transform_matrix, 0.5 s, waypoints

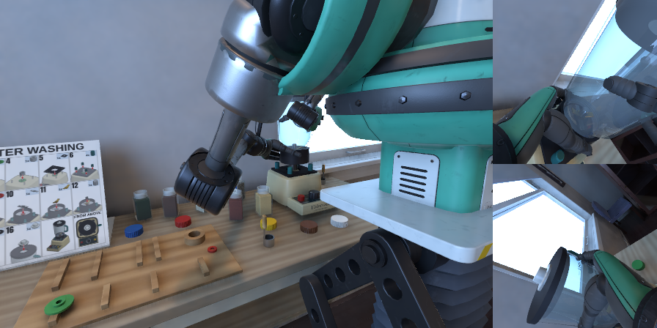R 503 -119 316, 100 -6 3, -5 -99 -16, 96, tips -22 -15 111, 22 111 122, 4 112 122, -13 113 118, -31 107 101. L 519 -107 172, -24 -90 -36, -97 24 4, 96, tips 15 10 124, 21 -105 124, 4 -104 125, -13 -102 122, -28 -100 105. Base. Camera -214 372 343, 90 -37 -24, -38 -92 -3
right matrix: -0.040 -0.053 0.998 0.503 -0.160 -0.985 -0.059 -0.119 0.986 -0.162 0.031 0.316; gripper: 0.096; thumb: -0.022 -0.015 0.111; index: 0.022 0.111 0.122; middle: 0.004 0.112 0.122; ring: -0.013 0.113 0.118; little: -0.031 0.107 0.101
left matrix: -0.054 -0.970 -0.236 0.519 -0.357 0.240 -0.903 -0.107 0.933 0.036 -0.359 0.172; gripper: 0.096; thumb: 0.015 0.010 0.124; index: 0.021 -0.105 0.124; middle: 0.004 -0.104 0.125; ring: -0.013 -0.102 0.122; little: -0.028 -0.100 0.105
base: 0.000 0.000 0.000

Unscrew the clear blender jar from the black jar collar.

right matrix: -0.054 -0.050 0.997 0.501 -0.173 -0.983 -0.058 -0.118 0.983 -0.176 0.045 0.317; thumb: -0.019 0.013 0.115; index: 0.021 0.107 0.124; middle: 0.004 0.101 0.124; ring: -0.013 0.099 0.122; little: -0.031 0.097 0.106
left matrix: -0.062 -0.971 -0.232 0.521 -0.365 0.239 -0.900 -0.106 0.929 0.029 -0.369 0.172; gripper: 0.084; thumb: 0.017 -0.046 0.123; index: 0.020 -0.072 0.129; middle: 0.004 -0.086 0.126; ring: -0.012 -0.095 0.123; little: -0.028 -0.099 0.105
